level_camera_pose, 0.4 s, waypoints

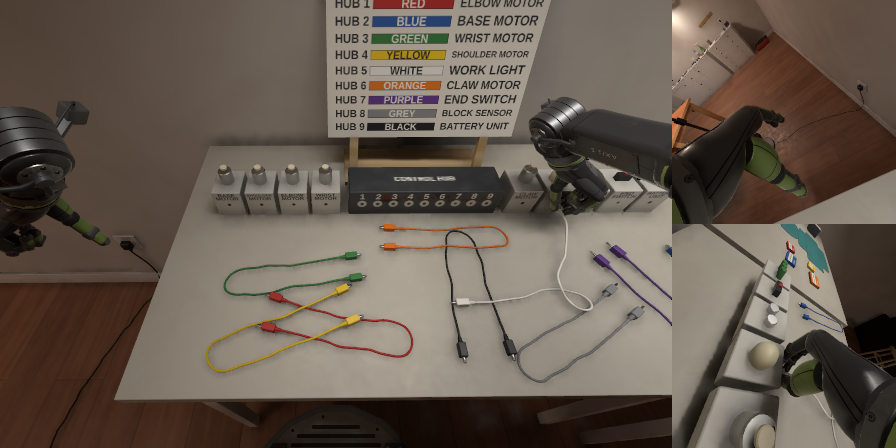R 478 507 447, 1 100 -2, 97 -1 -25, 5, tips 11 38 124, 24 57 126, 6 59 126, -10 43 56, -22 42 51. L -426 403 286, 0 100 3, 100 0 -1, 96, tips 15 12 123, 23 -106 124, 6 -106 125, -10 -40 66, -21 -39 60. Base. Head 0 52. Camera 551, 0 79 62, 100 0 0
R620627362501600498597499475005t500500500i500500500m500500500r500500500l500500500 L394601322500600503600500499096t500500500i500500500m500500500r500500500l500500500 B500500500 E500500

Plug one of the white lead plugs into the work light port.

R620627361500600501599500483000t507528488i496484494m499484493 L393601322
